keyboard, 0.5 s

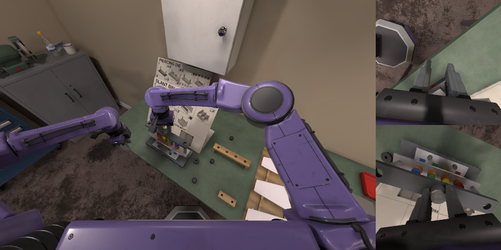R -108 507 358, 0 100 -1, -100 0 5, 30. L -311 574 320, 0 100 0, -13 0 99, 29. Base. Head 0 52. Camera 676, 0 79 62, 100 0 0

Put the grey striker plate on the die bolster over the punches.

R> a1 f19 s1 x30
